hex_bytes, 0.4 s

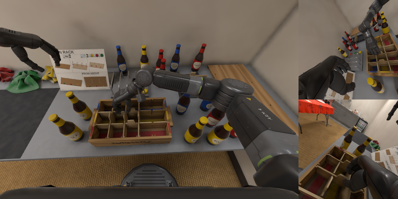R -125 488 300, -5 99 -16, -100 -6 -4, 20, tips 15 29 125, 21 65 126, 4 64 126, -12 65 122, -28 67 109. L -377 271 368, 7 100 5, -82 9 -57, 40, tips 15 -19 125, 21 -74 125, 4 -74 126, -13 -75 122, -28 -76 110. Base. Head 0 52. Camera 1415, 0 79 61, 100 0 0

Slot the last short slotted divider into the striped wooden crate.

80275B58F7FA7B38F0CA280080080080080080080080080080080080080080080080080080080080080094E800800800800800800800800800800800800800800800800800800800800
